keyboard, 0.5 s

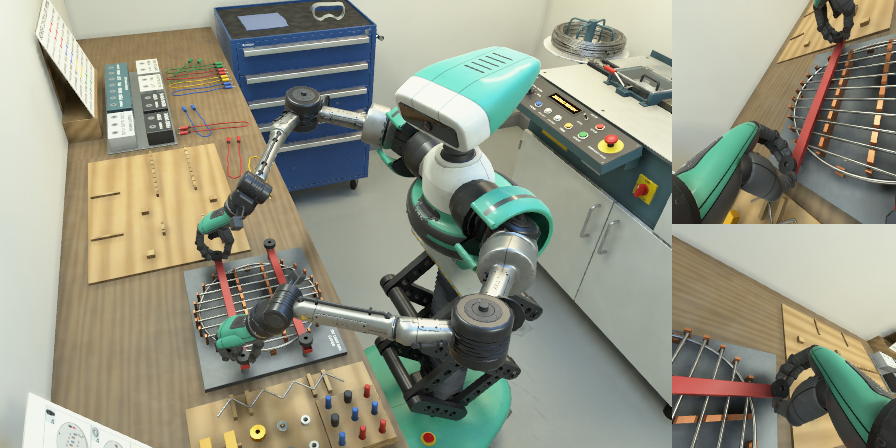R -278 904 1004, 0 100 -1, -99 0 10, 20, tips 14 29 124, 24 65 125, 6 64 125, -10 42 56, -22 41 51. L -173 902 700, 1 100 -1, 94 -1 -34, 21, tips 16 -30 124, 23 -66 125, 6 -66 125, -10 -42 56, -22 -42 51. Base. Camera 965, 1 63 78, 100 -1 0

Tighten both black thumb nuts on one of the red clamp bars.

R> s1 k1 e52 x15 thumb -1 -14 6 index 1 7 3 middle 0 6 3 ring 0 2 -1 L> r1 s1 e52 x15 thumb 0 13 6 index 1 -7 2 middle 0 -5 3
